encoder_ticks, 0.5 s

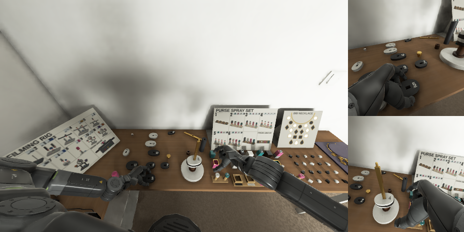R joints 38 52 -61 129 32 -60 80, 389 -97 973, -1 46 -89, 100 2 0, 56, tips 15 -2 125, 15 95 125, 6 43 74, -10 40 66, -21 39 60. L joints 26 68 -93 112 -40 -35 151, 291 237 777, 13 -51 -85, -97 -25 0, 33, tips 15 -14 124, 15 -80 126, 6 -43 74, -10 -40 65, -21 -39 59. Torso joints 396. Base. Head 15 42. Camera 72 22 1495, 72 20 -66, 26 -97 0
2484,2645,1359,3511,2408,1371,2962,56,15,-2,125,15,95,125,6,43,74,-10,40,66,-21,39,60,2346,2820,993,3320,1596,1654,3765,33,15,-14,124,15,-80,126,6,-43,74,-10,-40,65,-21,-39,59,396,0,0,2048,2220,2520

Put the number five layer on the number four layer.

2484,2645,1359,3511,2408,1371,2962,56,15,-2,125,15,95,125,6,43,74,-10,40,65,-21,39,59,2340,2813,995,3310,1590,1654,3771,39,15,-9,124,15,-83,125,6,-43,75,-10,-40,66,-21,-39,60,396,0,0,2048,2222,2520
